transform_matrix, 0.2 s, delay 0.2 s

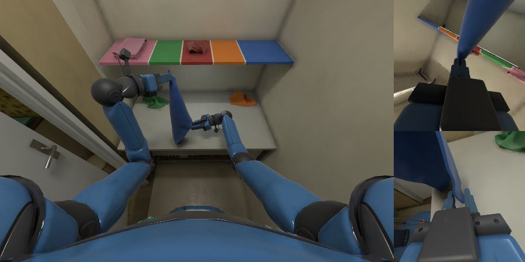R 639 26 911, 5 89 -45, 100 -5 0, 25. L 568 114 1310, 78 -56 -28, 47 82 -32, 3. Base. Head 0 54. Camera 103 0 1600, 58 0 -81, 0 -100 0
right matrix: 0.026 0.999 0.047 0.639 0.453 -0.053 0.890 0.026 0.891 -0.002 -0.454 0.911; gripper: 0.025
left matrix: -0.410 0.475 0.779 0.568 -0.121 0.818 -0.562 0.114 -0.904 -0.325 -0.277 1.310; gripper: 0.003
base: 0.000 0.000 0.000
head: 0.001 0.948

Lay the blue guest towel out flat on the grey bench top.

right matrix: 0.025 0.999 0.047 0.640 0.453 -0.053 0.890 0.023 0.891 -0.001 -0.454 0.911; gripper: 0.007
left matrix: -0.409 0.477 0.778 0.568 -0.121 0.817 -0.564 0.114 -0.904 -0.325 -0.276 1.310; gripper: 0.000
